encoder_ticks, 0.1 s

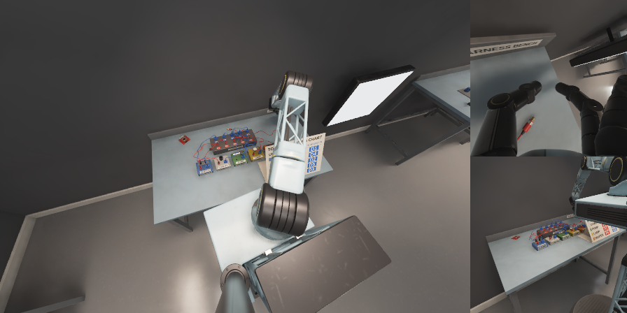R joints 37 75 7 68 80 -33 -12, 786 -642 962, 20 -72 -67, -52 -66 55, 26, tips 0 -26 176, 30 124 158, 0 23 178, -30 123 158. Torso joints 761. Camera 4 176 1898, 49 -21 -85, -39 -92 0
2473,2902,2126,2826,2956,1670,1909,26,0,-26,176,30,124,158,0,23,178,-30,123,158,761

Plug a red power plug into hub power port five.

2457,2925,2126,2799,2979,1611,1983,26,0,-26,175,30,125,157,0,23,178,-30,125,157,761
